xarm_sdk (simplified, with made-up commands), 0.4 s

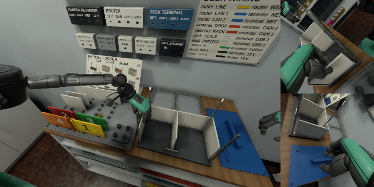R 448 -400 192, 0 0 -100, 50 87 0, 25, tips 15 27 124, 21 67 126, 4 67 125, -12 67 122, -27 70 109. L 431 110 138, 3 -5 -100, 17 98 -4, 3, tips 16 -37 125, 21 -56 126, 4 -54 126, -13 -51 122, -27 -51 110. Base. Head 15 40. Camera 97 22 615, 72 20 -67, 27 -96 -1
right.set_servo_cartesian([448.3, -399.7, 192.2, -179.9, 0.0, 150.0])
right.set_gripper_position(219)
right.move_thumb(14.8, 26.9, 124.3)
right.move_index(20.9, 66.7, 125.7)
right.move_middle(4.1, 66.6, 125.4)
right.move_ring(-12.4, 67.0, 121.7)
right.move_little(-27.5, 69.6, 109.4)
left.set_servo_cartesian([430.6, 109.7, 138.5, -177.7, 2.2, 170.3])
left.set_gripper_position(27)
left.move_thumb(15.7, -37.0, 124.8)
left.move_index(21.2, -56.2, 125.8)
left.move_middle(4.1, -53.9, 125.6)
left.move_ring(-13.0, -51.2, 122.3)
left.move_little(-27.1, -50.9, 109.5)
base.move(0.0, 0.0, 0.0)
head.move(15.4, 40.0)

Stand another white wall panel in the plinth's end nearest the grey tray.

right.set_servo_cartesian([448.6, -399.8, 192.3, -179.9, 0.0, 150.0])
right.set_gripper_position(215)
right.move_thumb(14.6, 27.3, 124.4)
right.move_index(20.9, 66.7, 125.9)
right.move_middle(4.1, 66.8, 125.7)
right.move_little(-27.3, 69.8, 109.3)
left.set_servo_cartesian([430.7, 109.7, 137.9, -177.7, 2.2, 170.3])
left.set_gripper_position(119)
left.move_thumb(15.7, -31.1, 124.8)
left.move_index(21.2, -63.2, 125.9)
left.move_middle(4.1, -61.9, 125.5)
left.move_ring(-13.0, -59.9, 122.2)
left.move_little(-27.1, -58.6, 109.5)
